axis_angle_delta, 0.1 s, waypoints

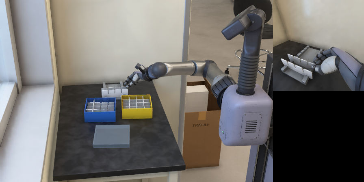R 475 -409 54, 71 3 -70, 5 -100 1, 10, tips 13 28 104, 20 50 105, 5 50 105, -9 34 55. Base. Camera 559 1257 845, -7 -89 -44, -100 8 0

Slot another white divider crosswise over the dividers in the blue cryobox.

position: 0.8 0.0 -1.4; rotation: 0.21 -0.03 0.98 0.2; gripper: 0.9; thumb: 0.0 0.0 0.0; index: 0.0 0.0 0.0; middle: 0.0 -0.1 0.0; ring: 0.0 0.0 -0.1
base: 0.0 0.0 0.0
